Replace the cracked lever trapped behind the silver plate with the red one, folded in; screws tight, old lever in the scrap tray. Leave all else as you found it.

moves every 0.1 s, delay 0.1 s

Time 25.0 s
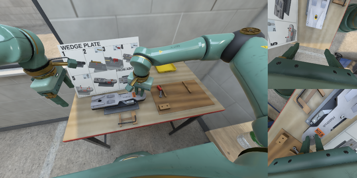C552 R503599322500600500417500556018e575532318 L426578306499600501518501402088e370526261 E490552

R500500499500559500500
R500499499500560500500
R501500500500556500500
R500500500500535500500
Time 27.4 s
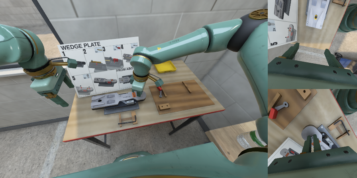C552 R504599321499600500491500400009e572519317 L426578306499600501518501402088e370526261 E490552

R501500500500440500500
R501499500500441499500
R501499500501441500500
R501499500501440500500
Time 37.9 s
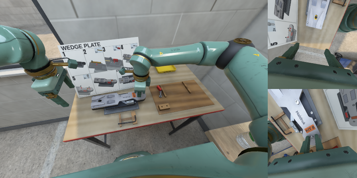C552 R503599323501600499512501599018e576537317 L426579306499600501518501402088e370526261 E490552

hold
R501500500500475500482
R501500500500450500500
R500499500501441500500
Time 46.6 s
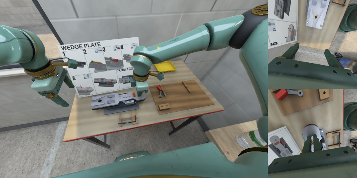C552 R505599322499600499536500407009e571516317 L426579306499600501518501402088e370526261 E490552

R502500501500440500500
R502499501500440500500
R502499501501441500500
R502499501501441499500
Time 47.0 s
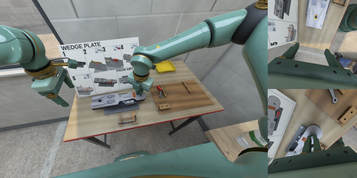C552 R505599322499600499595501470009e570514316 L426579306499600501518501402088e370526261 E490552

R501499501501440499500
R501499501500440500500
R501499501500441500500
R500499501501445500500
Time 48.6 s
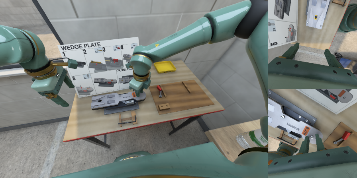C552 R504598323500600499573500569023e569511315 L426579306499600501518501402088e370526261 E490552

R497493499500560500500
R493494500500560500500
R488497500500560500500
R484499499500559500500
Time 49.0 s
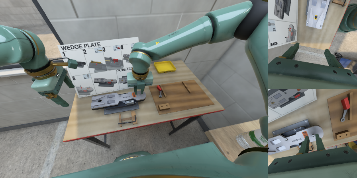C552 R502595323500600499599500486023e568512316 L426579306499600501518501402088e370526261 E490552

R482499499500559500500e483503503
R481499499500560500500e483505503
R480499499500560500500e484507503
R481499498501560500500
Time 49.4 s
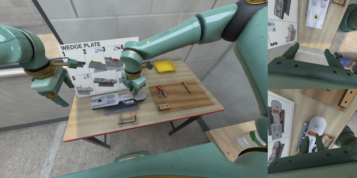C552 R495595322500600499551499414023e560515318 L426578306499600501518501402088e370526261 E490552

R481500498501559500500
R481500498500559500500
R481500499500560500500
R481500498501560500500
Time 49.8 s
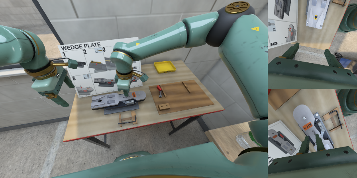C552 R486595321500600500465500406023e553519319 L426579306499600501518501402088e370526261 E490552

R482500498501560500500
R485501499501560500500
R490503499501559500500
R495505499501559500500
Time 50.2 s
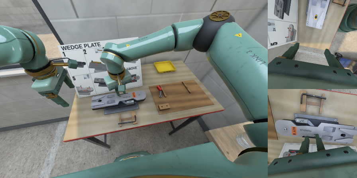C552 R478596320501600500405501470023e548523319 L426579306499600501518501402088e370526261 E490552

R499506499500560501500
R500506499500560501500
R500506499500559500500
R500505499500559500500
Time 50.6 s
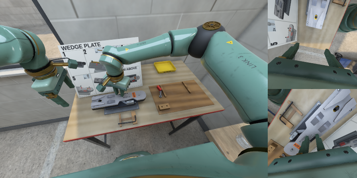C552 R477599321500600500417500556023e548529320 L426579306499600501518501402088e370526261 E490552

R500504499500560500500
R501502500500560500500
R501501500500556499500
R501501499500535499500
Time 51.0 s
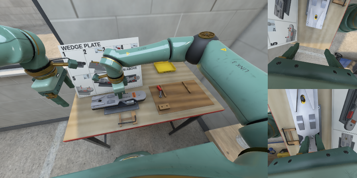C552 R477600321500600500491500600023e549535320 L426579306499600501518501402088e370526261 E490552

R500500499500512500500
hold
hold
R500499500500475500478
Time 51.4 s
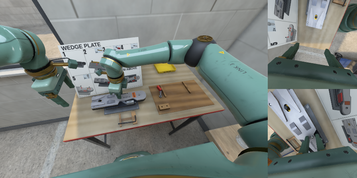C552 R477600321501600500512500599023e549535320 L426579306499600501518501402088e370526261 E490552

R500499500500450500500
R500499500500441500500
R500499500500440500500
R500499499500440500500
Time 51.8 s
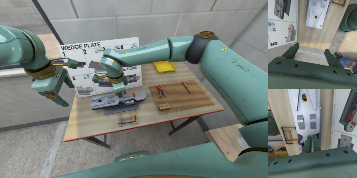C552 R477600321501600500445501584008e548530320 L426579306499600501518501402088e370526261 E490552

R500499499500440500500
R500498499500440500500
R501498499500440500500
R501498499500441500500
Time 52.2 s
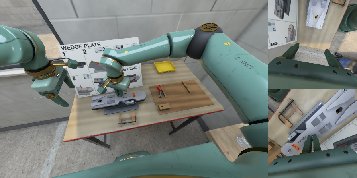C552 R477600320500600500400500509008e547526319 L426579306499600501518501402088e370526261 E490552

R501498499500441500500
R501498499500440500500
R501498499500440500500
R502498499500441500500
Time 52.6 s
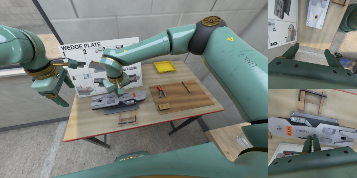C552 R477600320500600500431500427008e546522319 L426579306499600501518501402088e370526261 E490552

R502498499500441500500
R502498499500440500500
R502498500500440500500
R502498500500441500500
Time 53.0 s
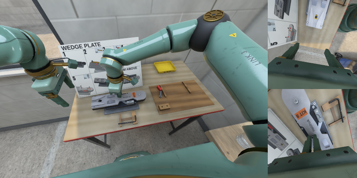C552 R478600320499600500514500401008e546520318 L426579306499600501518501402088e370526261 E490552

R502499500501441500500
R502499501501440500500
R502499501501440499500
R502499501501440499500
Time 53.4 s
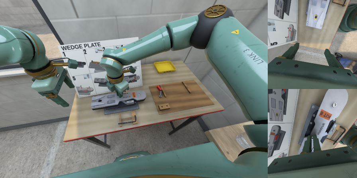C552 R478600321499600499586500449008e545517318 L426579306499600501518501402088e370526261 E490552

R501499501500441500500
R501499501500441500500
R501499500501440500500
R501498501501440500500
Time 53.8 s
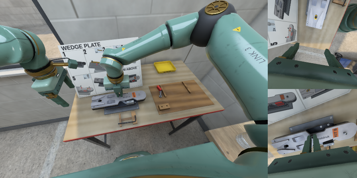C552 R477600321500600499593501536008e544516317 L426579306499600501518501402088e370526261 E490552

R501498501501444500500
R500498501501465500500
hold
R500499500500498500500
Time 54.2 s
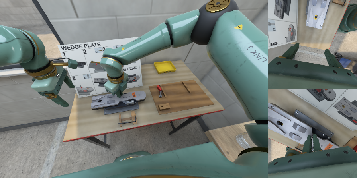C552 R477600321500600499553501585008e543515317 L426579306499600501518501402088e370526261 E490552

hold
hold
R500499500500525500515
R500499500500550500510
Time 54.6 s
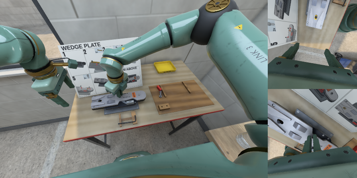C552 R477600321500600499556501583010e544515317 L426579306499600501518501402088e370526261 E490552

R500500500500560500500
R501500500500560500500
R501500500500560500500
R501499499500560500500
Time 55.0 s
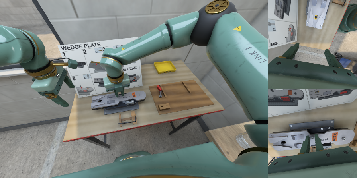C552 R478600321500600499600500509018e544517317 L426579306499600501518501402088e370526261 E490552

R500499499500560500500
R500499499500559500500
R500499500500559500500
R500500500500560500500
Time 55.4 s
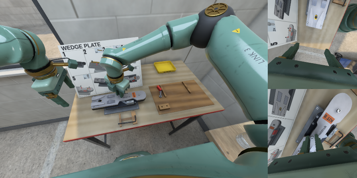C552 R478600321499600500569500428018e545518318 L426579306499600501518501402088e370526261 E490552

R500500499500560500500
R500500499500560500500
R500500500500560500500
R501500500500559500500
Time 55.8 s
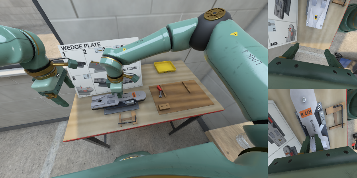C552 R478600320499600500486500401018e546521318 L426579306499600501518501402088e370526261 E490552

R500499499501559500500
R500500499500560500500
R500500499500560500500
R500499500500560500500
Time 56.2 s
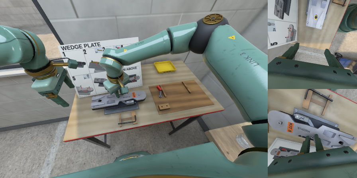C552 R477600320499600500414500449018e547524319 L426579306499600501518501402088e370526261 E490552

R500499499500560500500
R500500499500560500500
R500500500500559500500
R500500500500559499500
